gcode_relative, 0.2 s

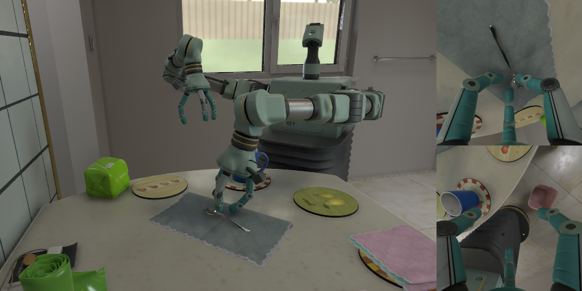R 410 -261 170, 10 23 -97, -63 -74 -23, 105, tips 0 -61 147, 53 30 146, -52 30 147. L 688 0 40, 16 -23 -96, 99 0 17, 25, tips 0 21 146, 18 -10 146, -18 -10 147. Camera 1248 338 393, -81 -51 -30, -53 85 -1

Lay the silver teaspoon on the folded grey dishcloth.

T2 G91 G1 X-11.1 Y3.6 Z30.8 A0.0 B0.0 C0.0 S25.5
